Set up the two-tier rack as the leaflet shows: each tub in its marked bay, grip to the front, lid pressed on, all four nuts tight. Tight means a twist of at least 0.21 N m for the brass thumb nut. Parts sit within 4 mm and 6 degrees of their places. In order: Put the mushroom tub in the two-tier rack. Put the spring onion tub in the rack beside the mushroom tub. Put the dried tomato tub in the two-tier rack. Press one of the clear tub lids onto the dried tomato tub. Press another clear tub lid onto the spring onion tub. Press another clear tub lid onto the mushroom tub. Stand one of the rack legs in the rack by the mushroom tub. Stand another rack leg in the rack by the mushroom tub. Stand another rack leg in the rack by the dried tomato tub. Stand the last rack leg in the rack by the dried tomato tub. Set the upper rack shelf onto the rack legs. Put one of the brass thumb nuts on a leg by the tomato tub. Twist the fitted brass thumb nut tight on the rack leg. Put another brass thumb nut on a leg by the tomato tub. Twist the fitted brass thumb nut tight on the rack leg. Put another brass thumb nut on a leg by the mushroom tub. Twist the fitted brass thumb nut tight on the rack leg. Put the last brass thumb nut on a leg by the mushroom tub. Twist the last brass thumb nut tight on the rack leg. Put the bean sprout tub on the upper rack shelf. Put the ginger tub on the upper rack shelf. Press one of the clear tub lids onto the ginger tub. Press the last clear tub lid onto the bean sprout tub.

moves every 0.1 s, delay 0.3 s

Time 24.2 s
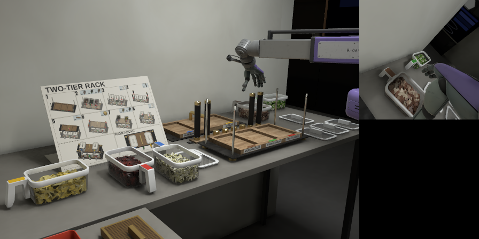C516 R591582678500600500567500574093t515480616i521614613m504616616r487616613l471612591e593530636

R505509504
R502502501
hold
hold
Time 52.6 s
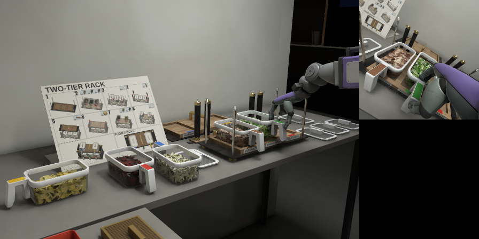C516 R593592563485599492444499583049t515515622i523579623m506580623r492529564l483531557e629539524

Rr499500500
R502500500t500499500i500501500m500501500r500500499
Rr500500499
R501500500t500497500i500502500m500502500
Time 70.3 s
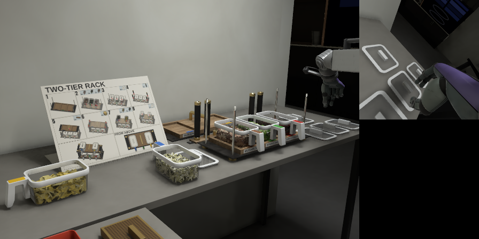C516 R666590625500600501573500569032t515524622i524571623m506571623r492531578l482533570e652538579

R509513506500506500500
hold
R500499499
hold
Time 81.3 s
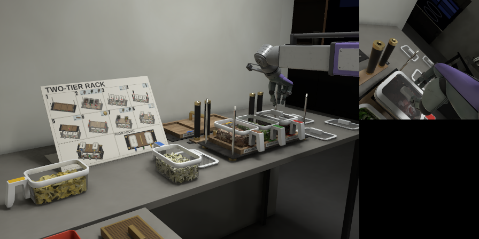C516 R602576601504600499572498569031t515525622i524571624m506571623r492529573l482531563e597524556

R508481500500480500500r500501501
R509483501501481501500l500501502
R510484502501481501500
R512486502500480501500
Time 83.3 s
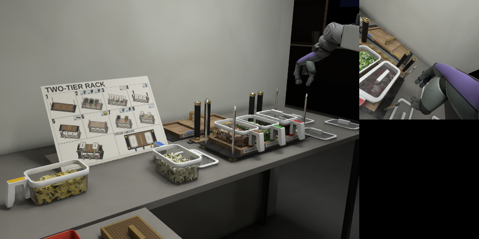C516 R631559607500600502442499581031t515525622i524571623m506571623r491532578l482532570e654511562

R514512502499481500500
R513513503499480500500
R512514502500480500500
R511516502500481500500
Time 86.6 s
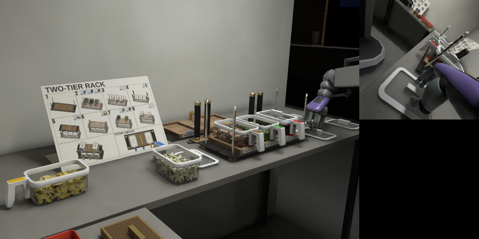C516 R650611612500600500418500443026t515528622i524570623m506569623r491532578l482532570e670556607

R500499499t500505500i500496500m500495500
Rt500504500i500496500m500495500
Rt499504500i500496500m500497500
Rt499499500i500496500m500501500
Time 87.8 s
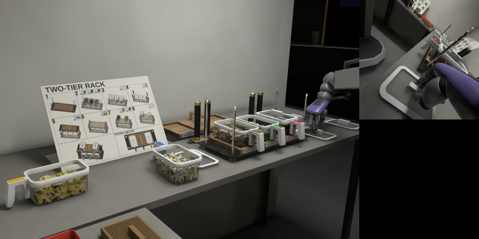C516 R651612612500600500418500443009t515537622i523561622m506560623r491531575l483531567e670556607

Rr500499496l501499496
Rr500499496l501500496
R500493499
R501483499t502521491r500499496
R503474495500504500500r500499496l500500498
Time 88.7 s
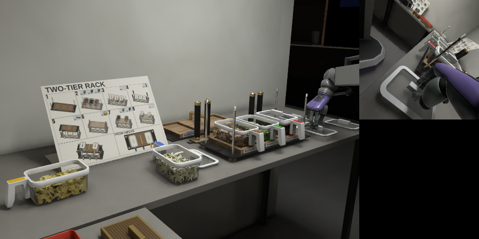C516 R651605611500600500416500446009t515537622i523561622m506560623r492528567l483530558e672548603

R514474478500519501500
R514475477500519501500
R514475477500519500500
R513474478500519500500
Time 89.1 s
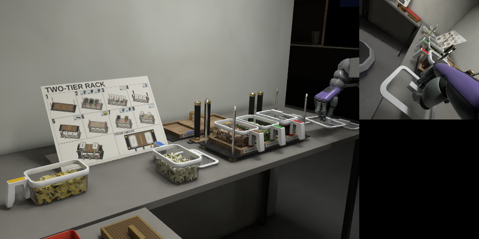C516 R657593602500600500405500470009t515537622i523561622m506560623r492529565l483531557e681539587

R513474478500519500500
R511475478500518500500
R508476478500519500500
R504478479500519500500
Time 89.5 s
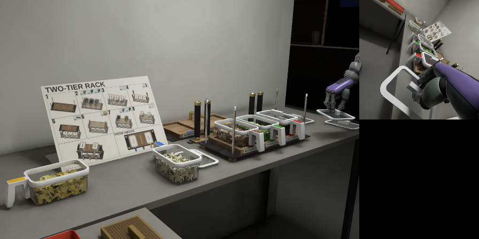C516 R662583593500600500400500497009t515537622i523561622m506560623r492529565l483531557e687530571

R500479479500518500500
R496480480500518500500
R492480481500519500500
R487481481500519500500
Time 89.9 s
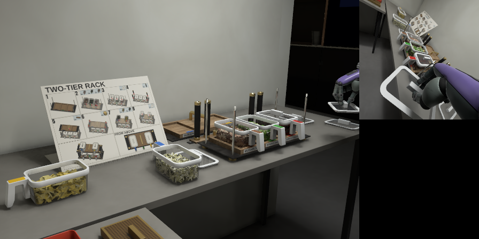C516 R665573584500600500403500525009t515537622i523561622m506560623r492529565l483531557e688522554

R482483482500518500500
R478484486500519500500
R475485493500519500500
R472486501500519500500
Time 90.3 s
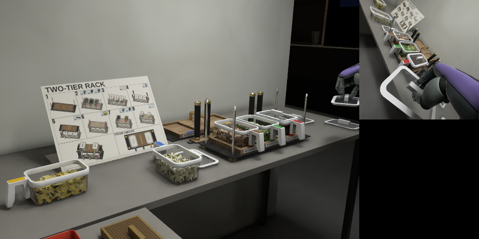C516 R660565576500600500413500550009t515537622i523561622m506560623r492529565l483531557e681516539

R469486508500519500500t501520491m500488494r500500497
R467486510501519500500
R465486509501519500500
R463486506501518501500
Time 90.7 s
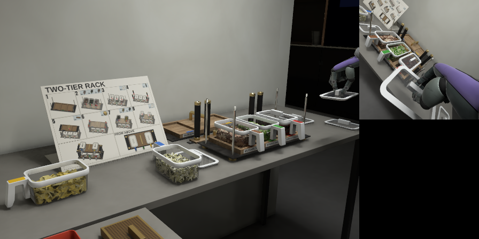C516 R649560575500600499431501572009t515537622i523561622m506560623r492529565l483531557e668511533

R461486502500518501500
R460487498500519500500
R460488494501519500500
R462492490501519500500
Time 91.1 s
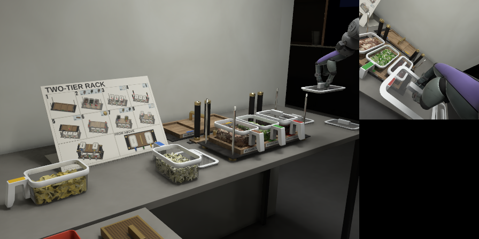C516 R634554579500600500453500588009t515536622i523560622m507560623r492528564l483531557e652507531

R465496488500519501500
R469499486500519501500
R473502485500519500500
R477506484500519500500
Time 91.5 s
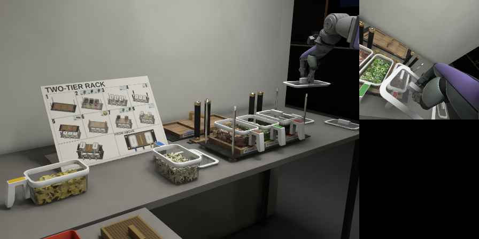C516 R618550576500600500478500598009t515536622i523560622m507560623r492528564l483531557e633504526

R482510484500519500500
R488513484500519500500
R492516485500519500500
R492519492500519501500
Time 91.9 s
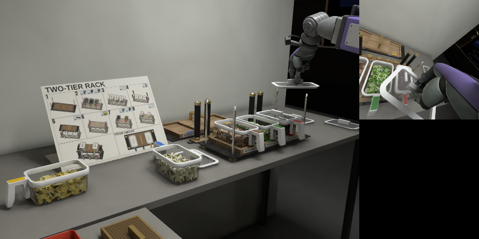C516 R606552570500600500506500600009t515536622i523560622m507560623r492528564l483531557e619506520

R488522503500518501500t502520492i499491498m498487494
R483523511500518500500
R480522516500519500500
R479522517500519500500
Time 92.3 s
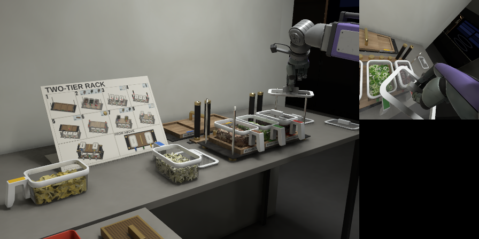C516 R602560566499600500533500594009t515536622i523560622m507560623r492528564l483531557e609513518

R479523518500519500500
R479523517500518500500
R479523518500519500500
R480521517500518500500
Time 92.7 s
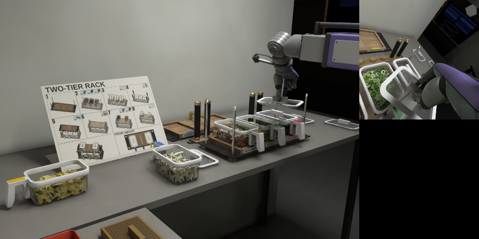C516 R593570572500600500557500582009t515536622i523560622m505559623r492528564l483531557e594521529

R482519515500517500500
R487513511500512501500
R494506505
R500501500500501500500
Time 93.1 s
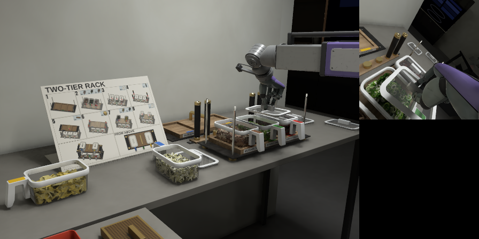C516 R584580580500600500577500564009t515536622i523560622m505559623r492528564l483531557e580529541

hold
hold
R498503502500498498500
R496507504500496496500
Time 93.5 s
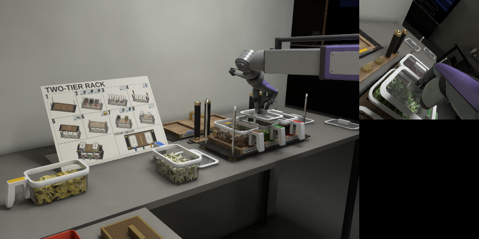C516 R582583582500600500582500557009t515536622i523560622m505559623r492528564l483531557e577530543

R495508504501497496500
R496506503501499497500t501521491m500489494
R494503502
R493501501
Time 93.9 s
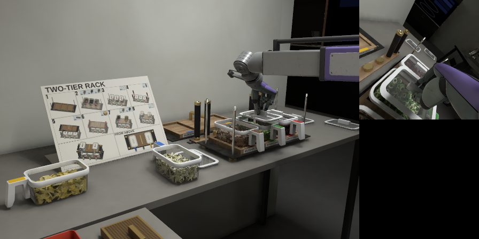C516 R581585583504600500580497560009t515536622i523560622m505559623r492528564l483531557e575533544

R496501500500500503500
R501503500500500505500
R504503499499500506500
R504504499499500506500
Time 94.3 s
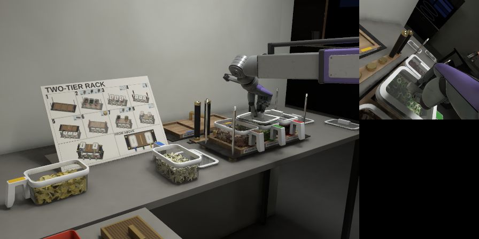C516 R578586584505600501580495560009t515536622i523560622m505559622r492528564l483531557e572535545

R503506499
R502508500
R501510500
R501513500
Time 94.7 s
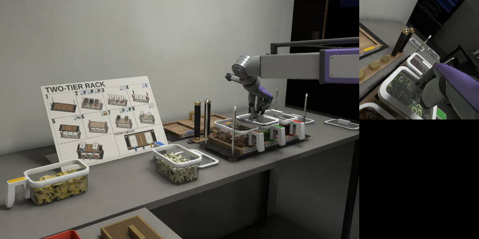C516 R578589584497600500580502560008t515536622i523560622m505559622r492528564l483531557e576535545

R501513500t503522490i499491497m500490496
hold
R501507500
R501501500
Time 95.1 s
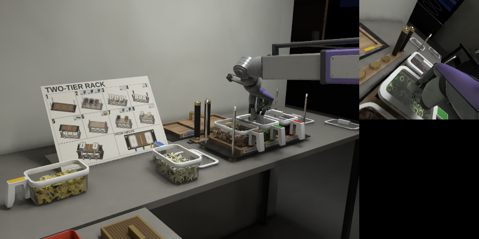C516 R578589584497600501580502560008t515536622i523560622m505559622r492528564l483531557e576536545

R501496500
R501492500
hold
hold
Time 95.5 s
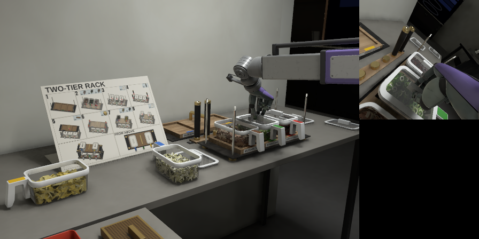C516 R578589584497600500580502560009t515536622i524560622m505560622r492528564l483531557e576535545

hold
R501500500500501499500t502516494i499493499m500491497r500500499
R501503500499501498500t501506498i500497499m500497499l501500500
Rt500499500i500500499m500500499r499500500l500500499
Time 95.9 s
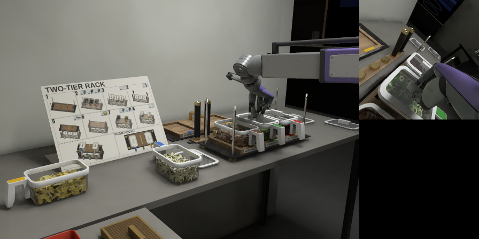C516 R578588584497600500580502560009t515536622i524560622m505560623r492528564l483531557e576534545

R501498499i500501500m500501500r499500500l499500500
R501496499t500499500i500502500m500501500r499500500l500500501
R501494499t500502500i500499500m500499500r501500500l500500501
R501485499t500500499i500500499m500500499r501500500
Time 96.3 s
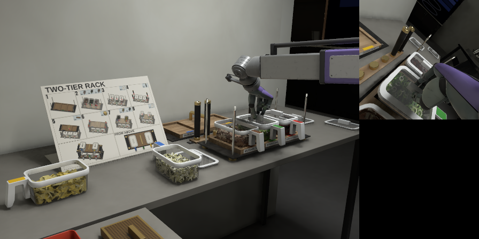C516 R578589584499600499580501559011t515535622i524561623m506561623r492528564l483531556e575535546

R499478497t500497499i500503499m500504499
R485480488t500490500i500510500m500509500r499501504l500500505
R470487478501501500500i500511500r499501506l500500509
R460495470i500508500l500499508
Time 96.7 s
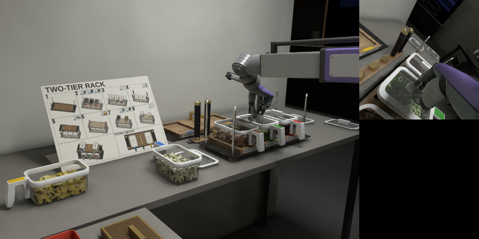C516 R578585584499600499580501559012t515535622i524562623m506562623r492528565l482531556e575531545

R456500467i500502500m501502500r500502508l500501506
R454502466i500499500r500502507l500502504
R455502466499501500500t500499500r500501504l500502504
R455502466r499501503l500501505
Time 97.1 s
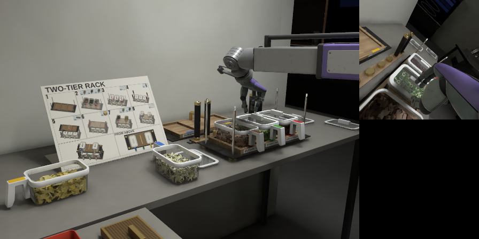C516 R565580575499600500581500559031t515525622i524573623m506570623r492530571l482530564e561529536

R454503466
R454503466500501500500
R455504467
R460515470
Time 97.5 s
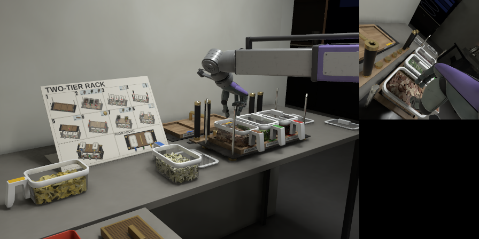C516 R545582561500600500582500558032t515524622i524571623m507571623r491531577l482532569e543530525

R465529473
R469537477
R474538480500501501500
R481530486
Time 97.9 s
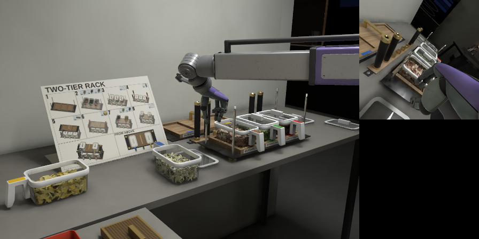C516 R527587548501600500582499557032t515524622i524571623m507571623r491532578l482532570e526536515

R487522490
R494511495
hold
hold
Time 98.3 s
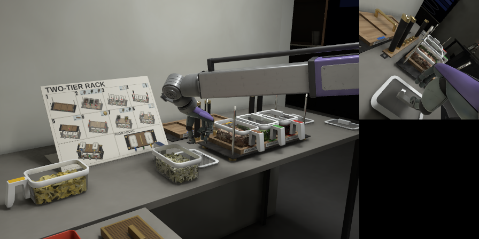C516 R517601541500600501583500556032t515524622i524571623m507571623r491532578l482532570e518548510

hold
R502507500
R502516500t500502500m500498500
R502520500t500505500i500497500m500495500
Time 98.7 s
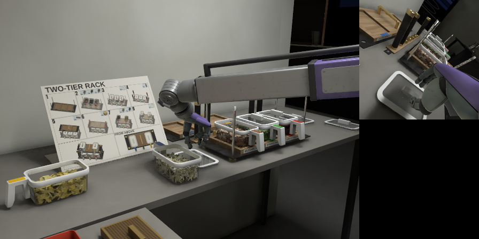C516 R515603540500600500583500556032t515524622i524571623m507571623r491532578l482532570e517548510

R501518500t500505500
R501511499t500505500m500495500
Rt500504500i500497500m500495500
Rt500504500i500497500m500495500
